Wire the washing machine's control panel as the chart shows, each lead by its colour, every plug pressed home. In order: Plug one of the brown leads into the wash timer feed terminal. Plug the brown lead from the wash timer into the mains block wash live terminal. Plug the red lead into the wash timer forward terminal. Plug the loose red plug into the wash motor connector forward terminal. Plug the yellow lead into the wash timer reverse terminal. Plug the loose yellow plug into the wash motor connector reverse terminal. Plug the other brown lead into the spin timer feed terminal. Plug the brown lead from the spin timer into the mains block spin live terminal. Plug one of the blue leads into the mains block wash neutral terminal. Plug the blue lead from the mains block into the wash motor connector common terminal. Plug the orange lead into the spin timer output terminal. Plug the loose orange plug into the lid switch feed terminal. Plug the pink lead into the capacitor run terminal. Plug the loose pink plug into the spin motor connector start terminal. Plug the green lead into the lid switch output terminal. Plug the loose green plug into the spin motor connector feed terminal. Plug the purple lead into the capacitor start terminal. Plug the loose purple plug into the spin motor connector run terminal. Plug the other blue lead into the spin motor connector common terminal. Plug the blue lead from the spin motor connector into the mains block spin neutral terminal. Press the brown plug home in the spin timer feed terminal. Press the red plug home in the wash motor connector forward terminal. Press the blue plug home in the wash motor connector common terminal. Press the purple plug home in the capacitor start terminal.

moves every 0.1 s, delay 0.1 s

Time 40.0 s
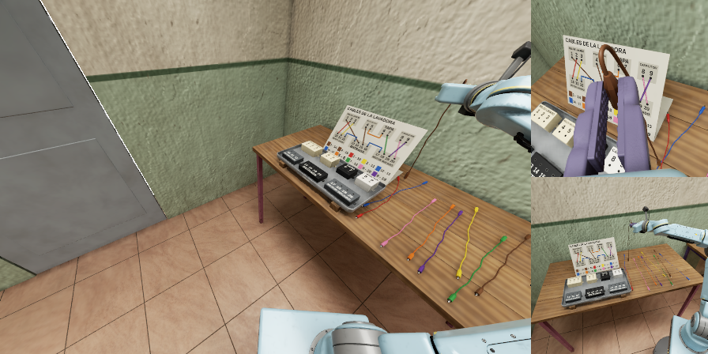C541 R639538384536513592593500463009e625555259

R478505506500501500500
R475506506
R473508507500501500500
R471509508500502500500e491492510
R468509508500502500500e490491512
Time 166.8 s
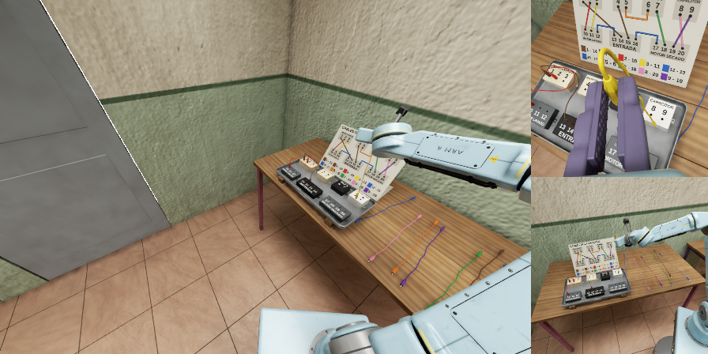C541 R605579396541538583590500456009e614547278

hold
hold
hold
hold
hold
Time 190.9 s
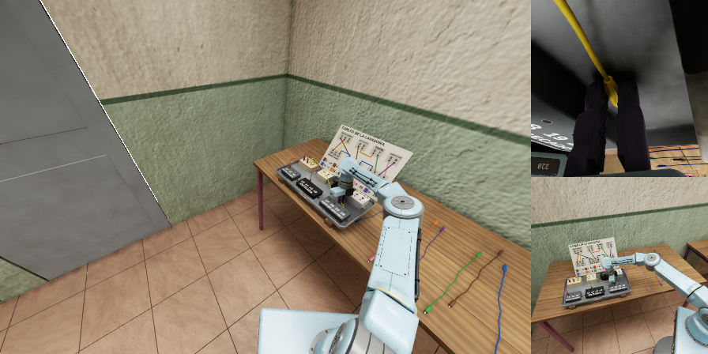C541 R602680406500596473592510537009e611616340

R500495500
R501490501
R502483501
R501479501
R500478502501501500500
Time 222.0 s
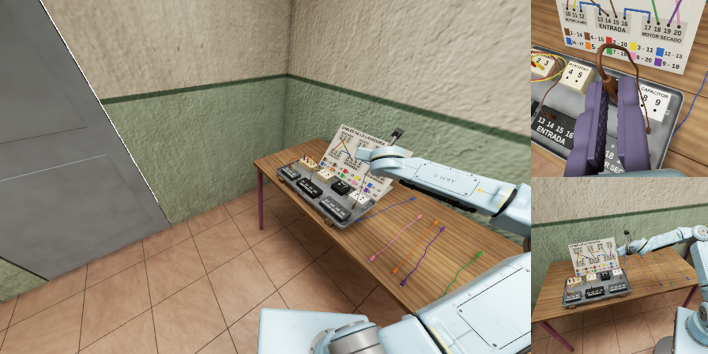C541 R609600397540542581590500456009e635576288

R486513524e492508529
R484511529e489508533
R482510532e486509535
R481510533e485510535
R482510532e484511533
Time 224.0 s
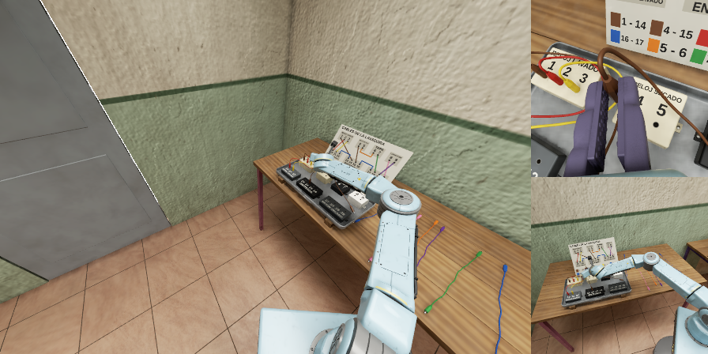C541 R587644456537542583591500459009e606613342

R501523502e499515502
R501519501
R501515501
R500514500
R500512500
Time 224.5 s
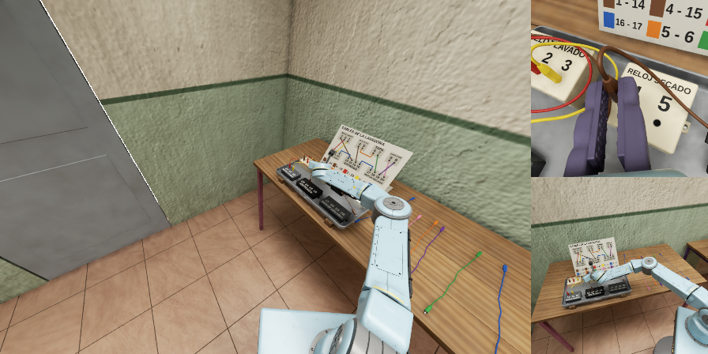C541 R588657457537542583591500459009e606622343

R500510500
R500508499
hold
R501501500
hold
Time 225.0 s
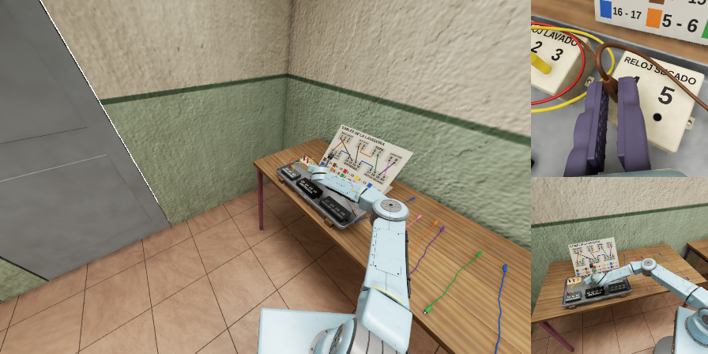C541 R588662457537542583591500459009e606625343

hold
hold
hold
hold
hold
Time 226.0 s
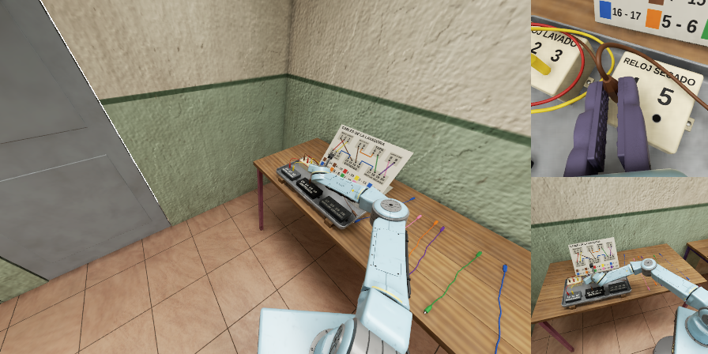C541 R588662457537542583591500459009e606625344

hold
hold
hold
hold
hold
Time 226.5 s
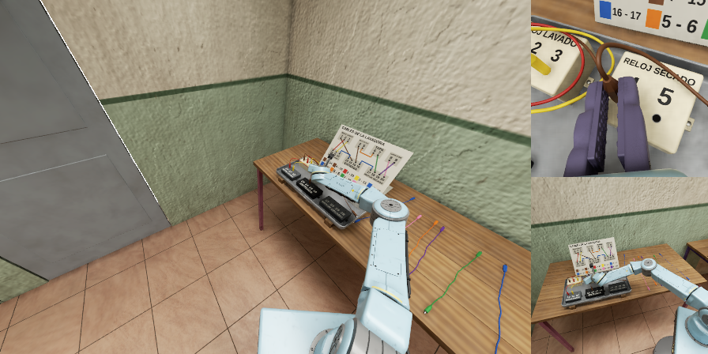C541 R588662457537542583591500459009e606625344

hold
hold
hold
hold
hold
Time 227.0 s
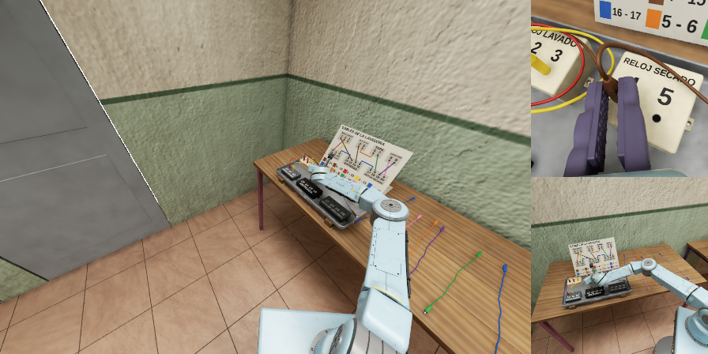C541 R588662457537542583591500459009e606625344

hold
R500502499
R500504499
R500506499
R500506500
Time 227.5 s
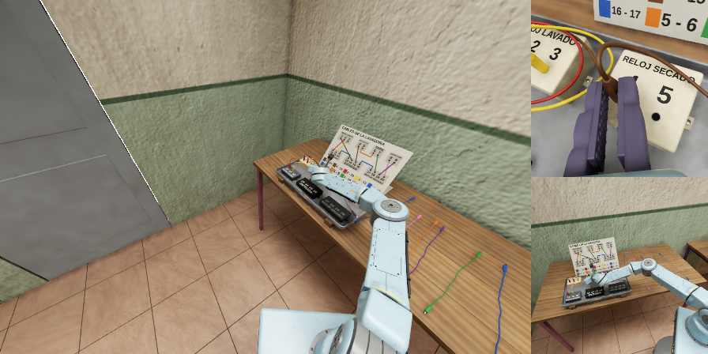C541 R588662457537542583591500459009e606625343

R500506500
R500506500
hold
hold
hold
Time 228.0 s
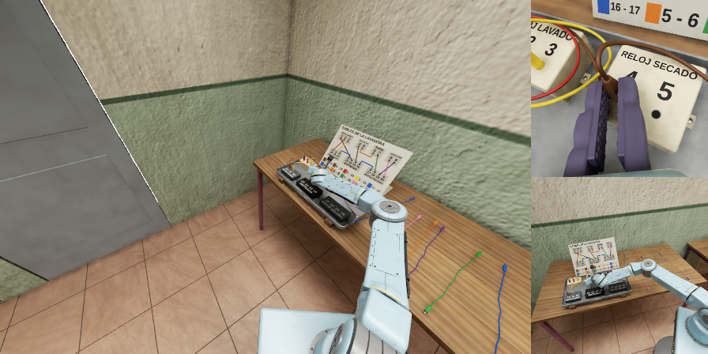C541 R588664457537542583591500459009e606626344

R500505500
R500506500
R500507500
R500508500
R500509500
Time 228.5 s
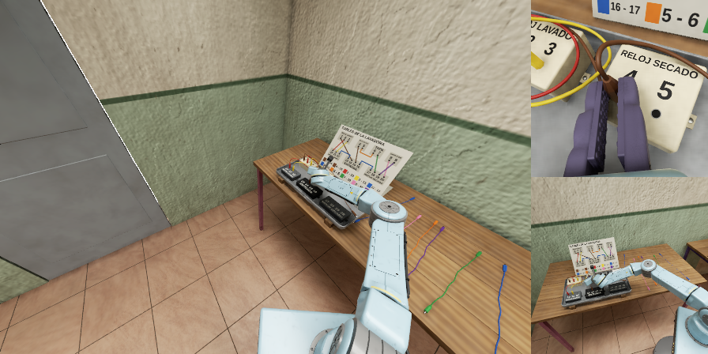C541 R588665457537541583591500459009e606627344

R500509500
R499508500
R499509500
hold
hold
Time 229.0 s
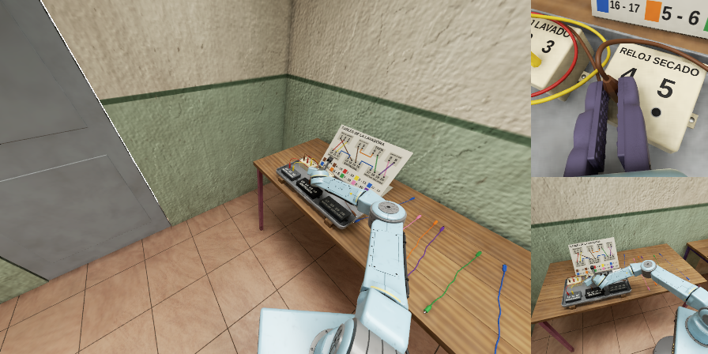C541 R588666457538540583591500459009e605628344

R500506500
R500503500
R499500500
R499497500
R499496500
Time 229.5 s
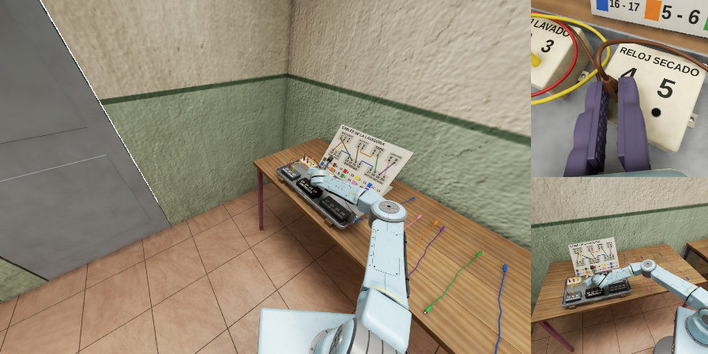C541 R588666457537542583591500459009e605627344

hold
hold
hold
hold
hold
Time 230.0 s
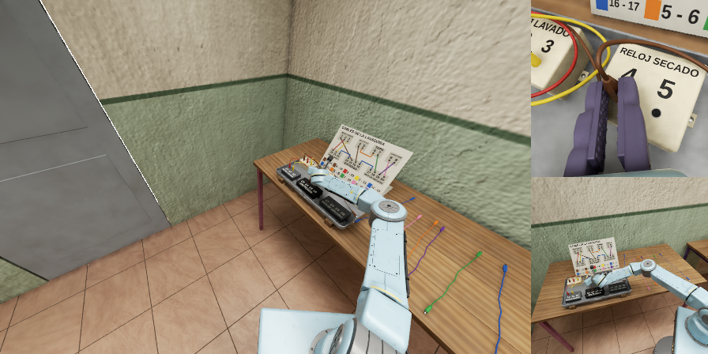C541 R588665457537543582591500459009e605626344

R499499500501500500515
R500500500501500500507
hold
R501502499
R501500495
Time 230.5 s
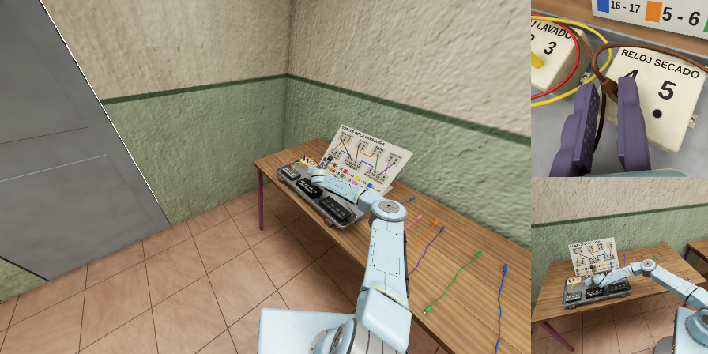C541 R588665457537542583591500459016e605626344

R499498491
R496494488
R493490486e510496493
R492485482
R491483481
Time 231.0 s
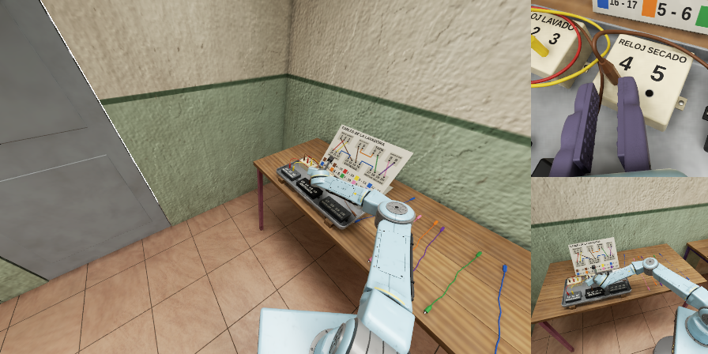C541 R586662451537542583591500459016e609625341

R494488488
R498496496
hold
hold
R500496498497498501504
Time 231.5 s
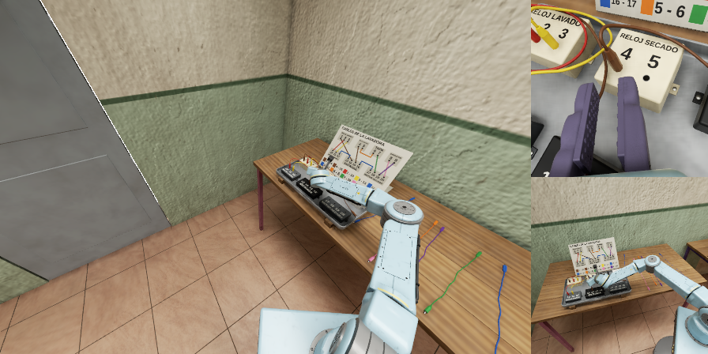C541 R584658447537542583591500459016e612622339

R499491495494495502500
R500485491491491503500
R500483488488489504500
R502484485486489504500
R505489483486489503500e511477485
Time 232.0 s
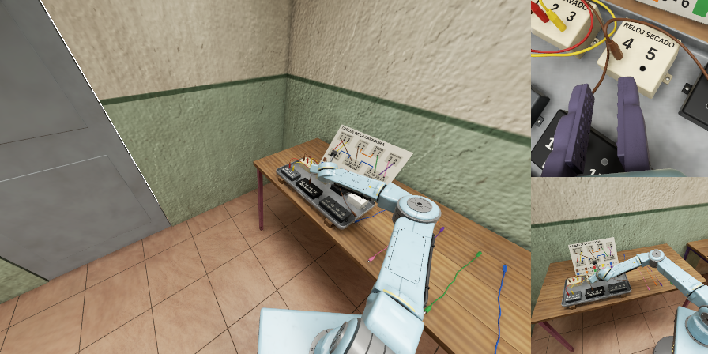C541 R584651442524556579596499472020e616613335

R509494482485490502500e511483485
R511497480484491502500
R512498479484491502500
R512500479484490501500
R512500479484490501500
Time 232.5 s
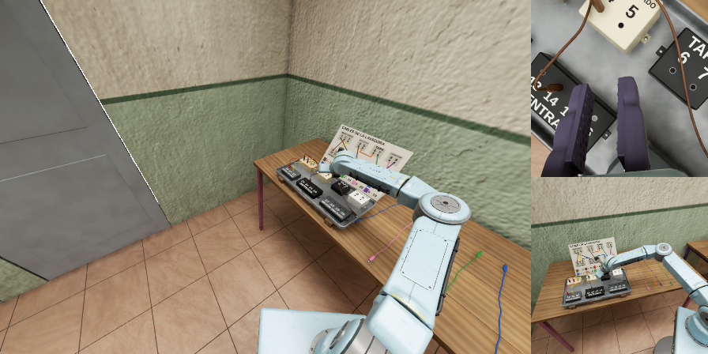C541 R589648432508577564600497491020e621602327

R511499478484491501500
R512498477484491501500e505498493
R512499478484491501500
R514502479484491500500
R513505480484492499500
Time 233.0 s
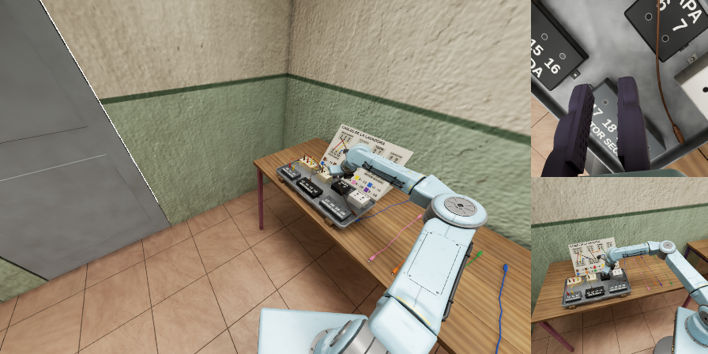C541 R595647420498592539600499509020e624598323

R513510481484492498500
R513513482483493496500
R514514482483493496500
R513514483484493496500
R514514482483493495500e494505509
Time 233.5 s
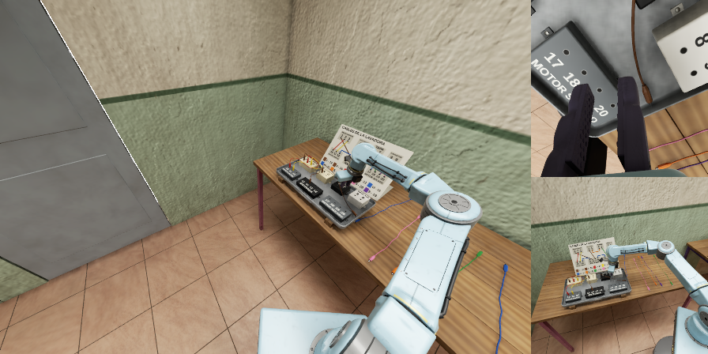C541 R603653409499599510597499524020e623597325

R513514483483493495500e493506510
R514514483484493495500
R514515483485493496500
R510517488489495497500
R505519493494497498500
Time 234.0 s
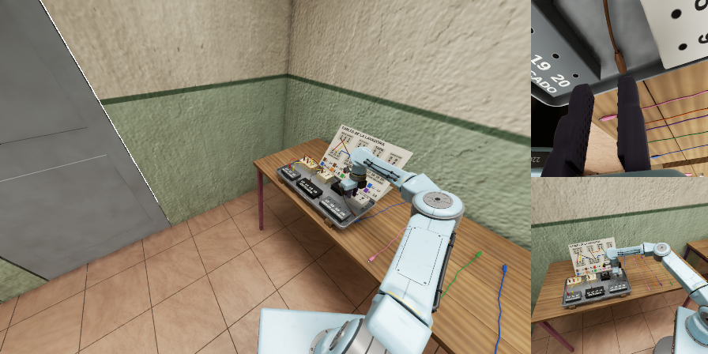C541 R610661400507598482593500537020e619600329

R501516497
R501512498
R501506499
R500502500
hold
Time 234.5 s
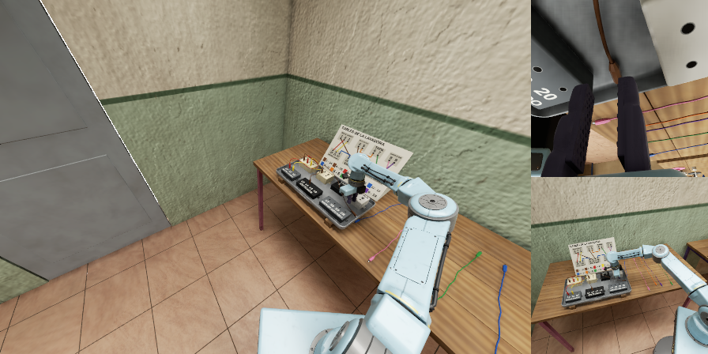C541 R611668399509597479592500539020e619604330

hold
R502503494500501502494
R505507488499501503500e512506490
R507510482499502504500e517508485
R507512480499502505500
R505511486
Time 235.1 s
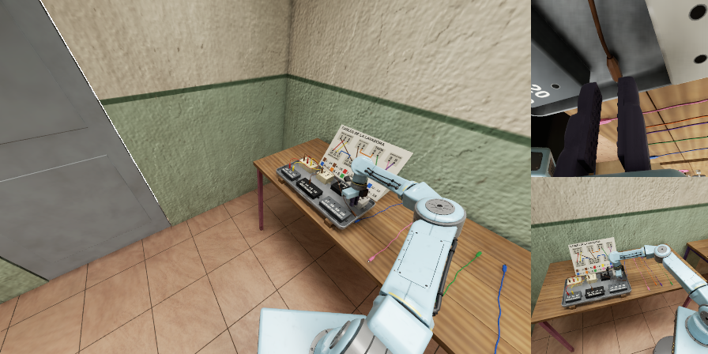C541 R612671394505597478593504537014e624606326

R502511495
R499511500500500501500
R499510500
R500509499
R499510499
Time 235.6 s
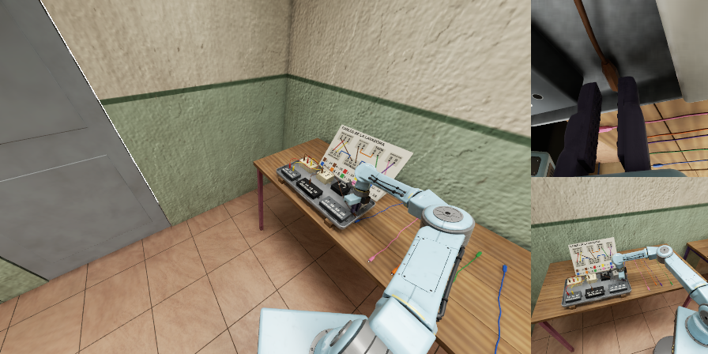C541 R613677391501598478593507536014e627610323

R499508500
R500506500
R500503500
hold
hold
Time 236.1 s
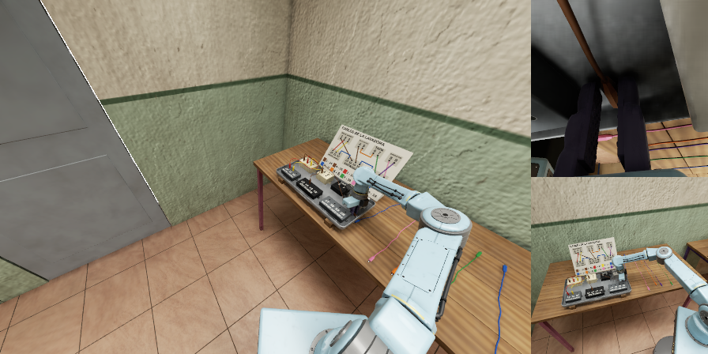C541 R613680390501598478593507536014e627612324

R500500500500500500486
hold
hold
hold
hold
hold
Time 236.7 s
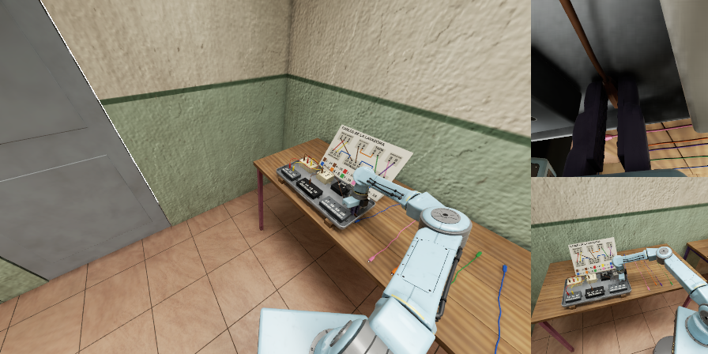C541 R613680390501598478593507536009e627612324

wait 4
R500495500
R500490501
R500484501e498492500
R500481502e498491500
R499479503e497488500
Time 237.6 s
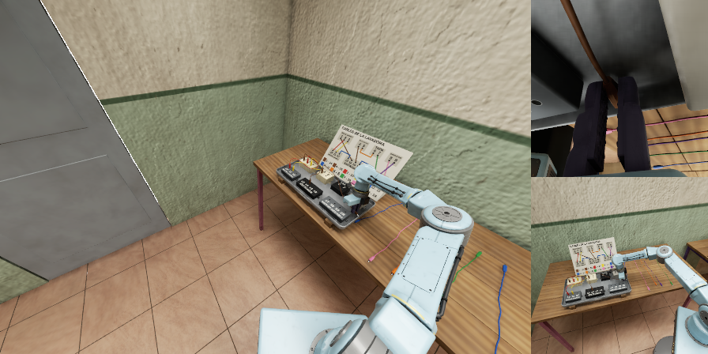C541 R613676391501598478593507536009e627609323

R497479504502502500500e498487499
R494483508507505500500
R492485512513507501500
R490487515515508502500
R490488515515509502500
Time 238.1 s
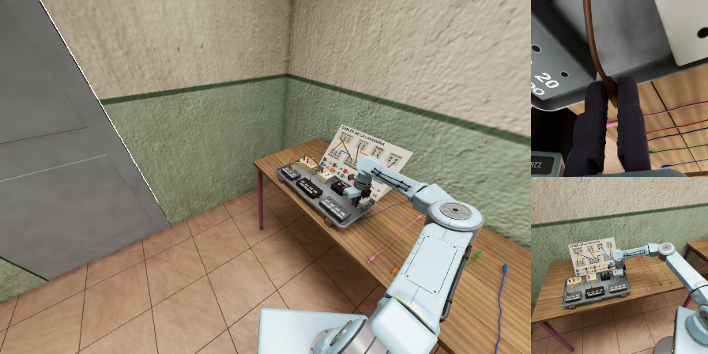C541 R611666394500599488595504531009e627603321

R489487515516509502500
R489486514516509501500e507498489
R490486514515509501500
R490487515515508501500
R489488515515508501500
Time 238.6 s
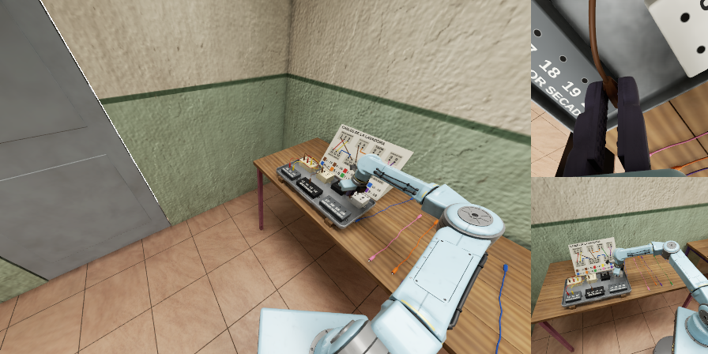C541 R605658402497599517599500515009e630600316

R487491515515509500500
R485494515515509498500e500497499
R483496515515508498500
R482497515516508498500
R482497514515509497500
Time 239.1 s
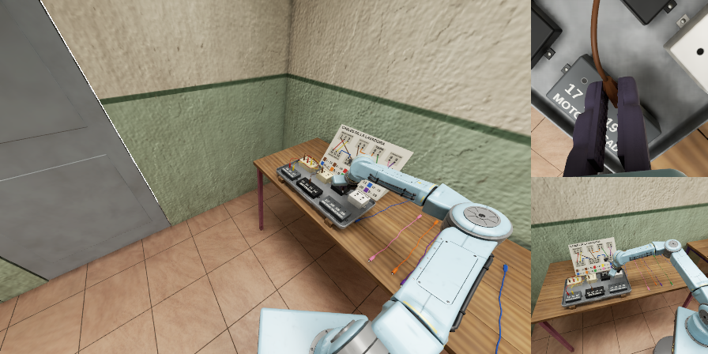C541 R597654411503590544600497498009e631598315

R481496514515509497500e492498509
R481497514515509497500e492502511
R482498514515508497500
R483497514515508497500
R483496514515509497500
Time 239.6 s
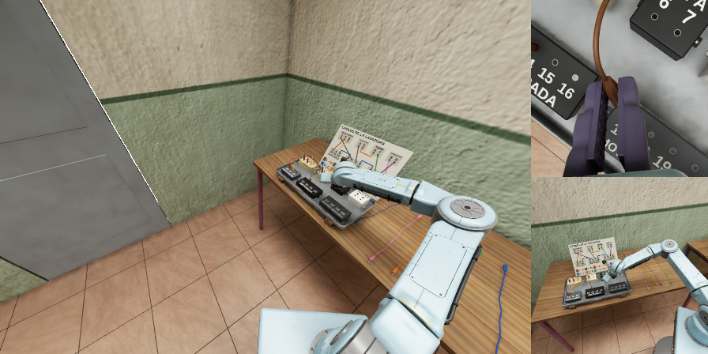C541 R587652419517574565598495481009e626597321

R482495514515509498500
R481496514515509498500e486514520
R482498514515509497500
R483505513515509496500
R484512512514508495500
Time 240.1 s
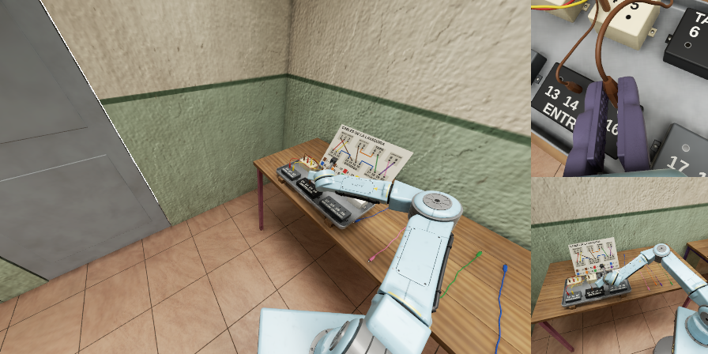C541 R578651426532552579593499463009e618603331

R486518512513508494500
R489520511512508494500
R493518506507505496500
R499515502
R501513500
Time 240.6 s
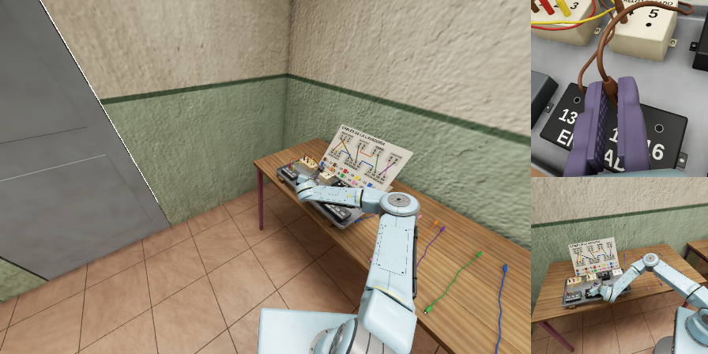C541 R571659432547531583587500451009e608616341

R500513500e500513501
R500510500e501511500
R501507500e500505500
hold
hold
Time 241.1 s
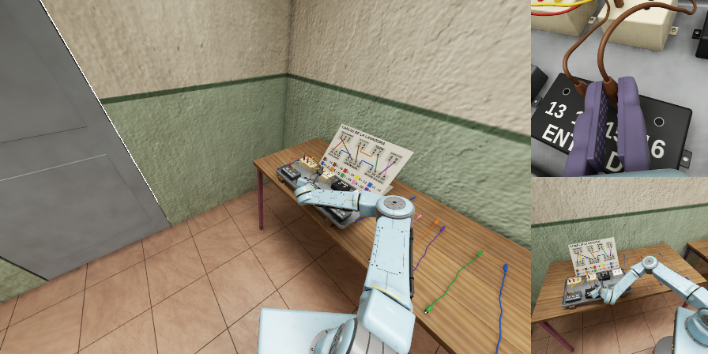C541 R571664432547531583587500451009e607620342

hold
hold
R500502501
R501504501501500500500
R501505500
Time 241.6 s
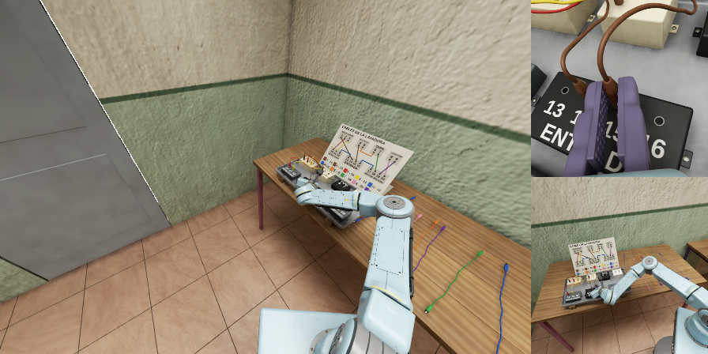C541 R571664432547531583587500451009e607620342

R500505499
R500504500
R500504500
R500505500
R499507500
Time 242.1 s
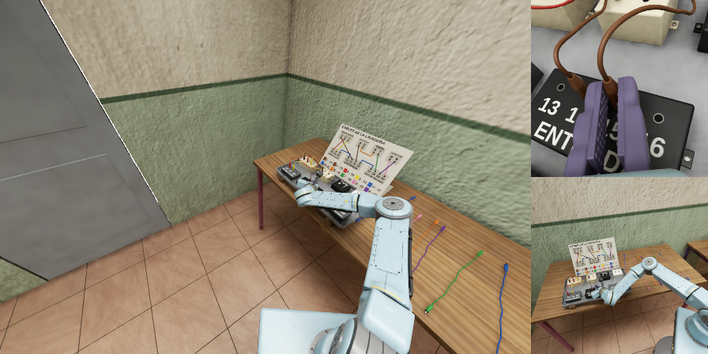C541 R571666432547530583587500451009e607621342

R499508501
R499508501
R500509501
R500508500
hold
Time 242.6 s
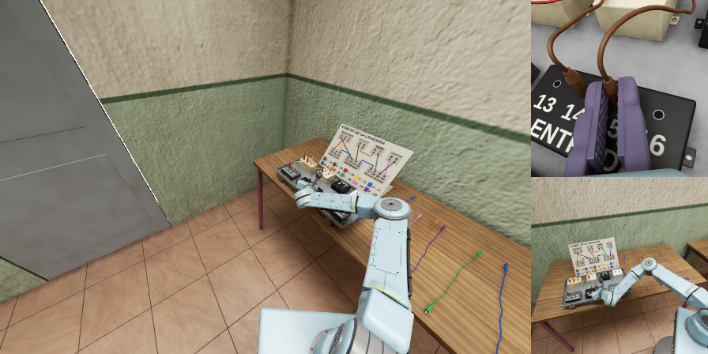C541 R571668432547529583587500451009e607623343

hold
R500508501
R500509501
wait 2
R500507501
R501505501
R501502501
R500500501
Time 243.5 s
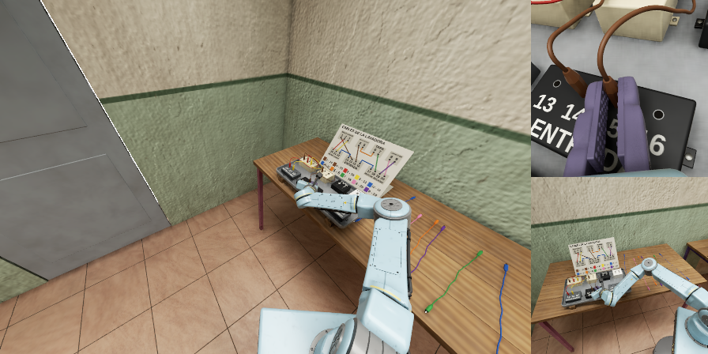C541 R572668432547529583587500451009e607623343

R500497501
R500495501
hold
hold
hold
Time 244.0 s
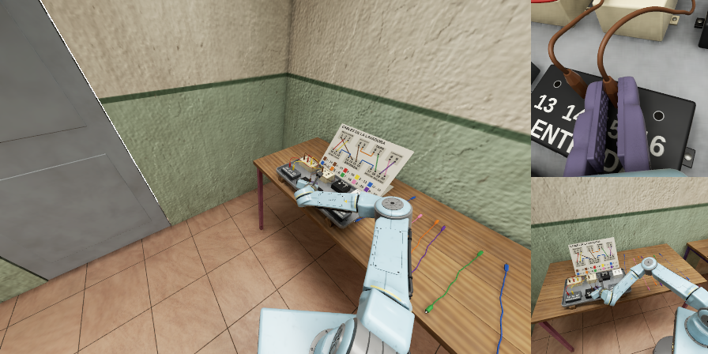C541 R571667432547531583587500451009e607621342

hold
R500499501
R500502501
R500504500
R500507500
R500510500
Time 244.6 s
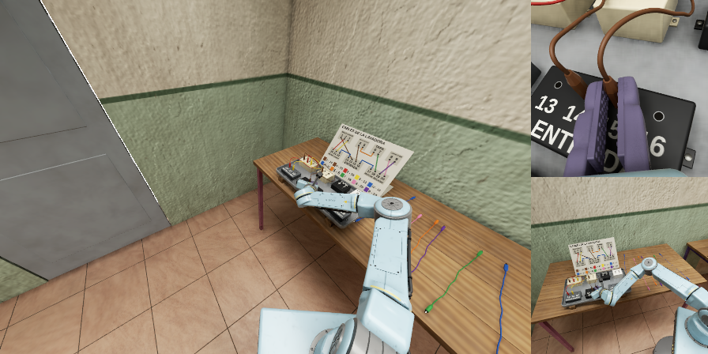C541 R571667432547530583587500451009e607622343

R500511501
R500510501
hold
hold
R500507501
R500504501
